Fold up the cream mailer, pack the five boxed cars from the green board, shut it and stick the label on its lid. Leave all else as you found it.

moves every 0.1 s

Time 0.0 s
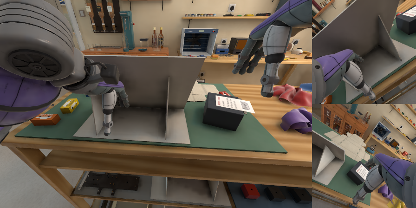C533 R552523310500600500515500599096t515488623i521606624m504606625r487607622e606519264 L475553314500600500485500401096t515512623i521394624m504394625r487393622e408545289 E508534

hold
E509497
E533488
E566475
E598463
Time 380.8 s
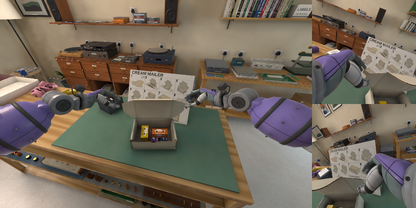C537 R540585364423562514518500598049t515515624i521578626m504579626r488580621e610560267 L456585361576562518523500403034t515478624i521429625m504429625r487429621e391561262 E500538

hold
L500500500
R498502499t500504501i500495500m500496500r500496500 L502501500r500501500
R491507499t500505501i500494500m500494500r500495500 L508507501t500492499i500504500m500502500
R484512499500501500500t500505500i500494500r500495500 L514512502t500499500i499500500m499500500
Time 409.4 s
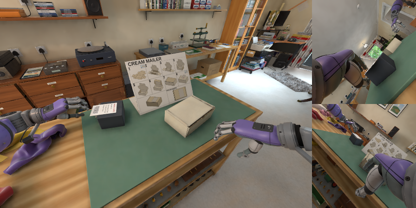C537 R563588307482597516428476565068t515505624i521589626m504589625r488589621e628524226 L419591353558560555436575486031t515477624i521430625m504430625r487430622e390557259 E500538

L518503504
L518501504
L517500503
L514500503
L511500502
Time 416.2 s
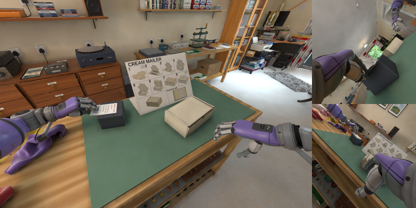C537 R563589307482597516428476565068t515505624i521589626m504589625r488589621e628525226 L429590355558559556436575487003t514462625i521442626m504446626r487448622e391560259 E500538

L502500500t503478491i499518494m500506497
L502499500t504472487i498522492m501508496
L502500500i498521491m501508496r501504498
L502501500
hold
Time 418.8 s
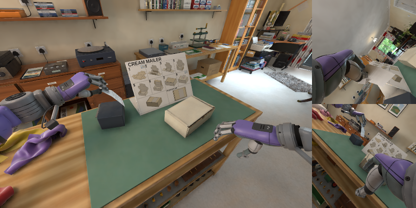C537 R563589307482597516428476565068t515505624i521589626m504589625r488589621e628525227 L452560351545555570446579473000t516458624i522448625m504447625r488454620e382550248 E500538

L530498478502480497500t502478489i498515493m500508495
L527499479502481497500t503477489i498516493m501508495
L514499487502488497500
L504499496501495499500r500499500
L500500500t502481491i498514493m500508496
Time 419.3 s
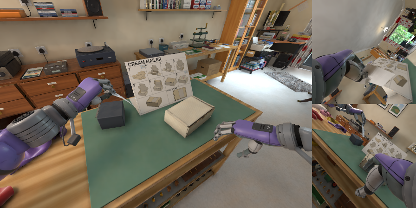C537 R563589307482597516428476565068t515505624i521589626m504589625r488589621e628525226 L460559344530552580456582463000t516457623i522448626m505447624r488455620e385564241 E500538

Lt501486494i498511495m500506497
hold
Lm500506497 B500499501
B500497502
B500495504
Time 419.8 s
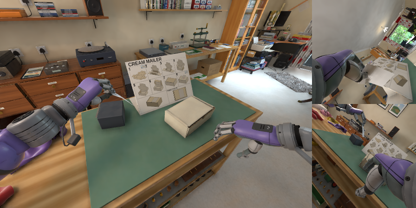C537 R564589307482597516428476565068t515505624i521589626m504589625r488589621e628525226 L460559344530552580456582464000t515458623i520447625m504447624r488454620e385563242 E500538

B500493505
B500490507
B499488509
B499486510
B500485511
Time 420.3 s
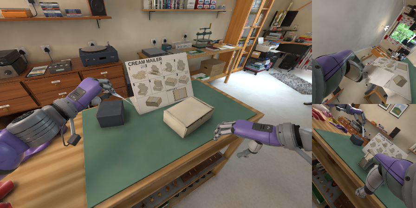C537 R564589307482597516428476565068t515505624i521589626m504589625r488589621e628525226 L460559344530552580456582464000t515458623i520447625m504447624r488454620e384563242 E500538

B500482513
B500480515
B500478516
B499477517
B499475518
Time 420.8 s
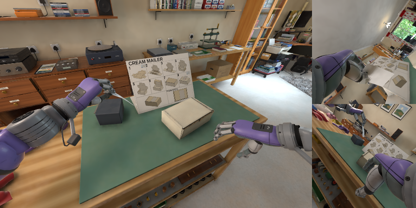C537 R564589307482597516428476565068t515505624i521589626m504589625r488589621e627525226 L460559344530552580456582464000t515458623i520447625m504447624r488454620e384563242 E500538

B500474519
B500472521
B500471522
B499469523
B499468524
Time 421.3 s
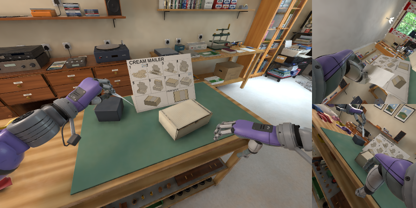C537 R564589307482597516428476565068t515505624i521589626m504589625r488589621e627525225 L460559344530552580456582464000t515458623i520447625m504447624r488454620e384563243 E500538

B500466525
B500465525
B500464526
B500463528
B499463528
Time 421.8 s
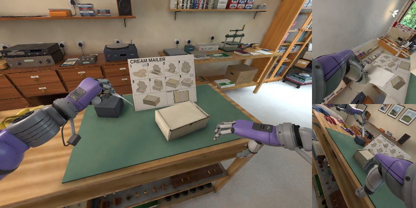C537 R563589307482597516428476565068t515505624i521589626m504589625r488589621e626525225 L460559344530552580456582464000t515458623i520447625m504447624r488454620e383563243 E500538

Lt501486495m500507497 B499462528
B500461528
B500461529
B500460530
B500460529
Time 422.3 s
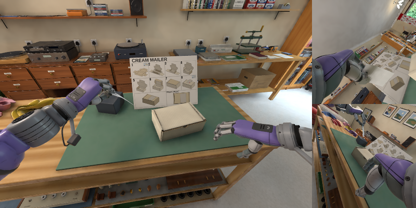C537 R563589307482597516428476565068t515505624i521589626m504589625r488589621e626525225 L460559344530552580456582464000t515458624i520448625m503448625r488454620e383563243 E500538

B500460529
B499460530
B499460530
B500461529
B500462528
